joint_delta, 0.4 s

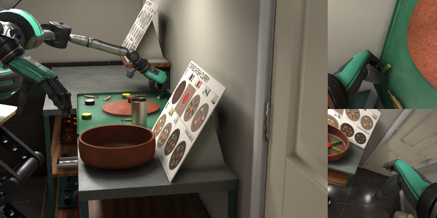R joints 73 128 -52 136 103 -55 17, 340 -400 247, 1 0 -100, 100 0 1, 96, tips 15 -12 123, 21 106 124, 4 106 125, -13 107 122, -28 104 102. L joints 68 81 -80 64 95 -28 -40, 516 678 21, 8 42 -90, -98 21 1, 3, tips 15 -35 124, 15 -60 126, 6 -44 65, -9 -41 58, -21 -40 52. Torso joints 239. Base. Camera 736 -1566 582, -9 96 -27, 100 9 0

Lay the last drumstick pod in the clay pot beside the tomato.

Rt500500500i500500500r500500500 L530559516636358448666497t501496498i501506498m500499498r499498499l500499499 B500500500
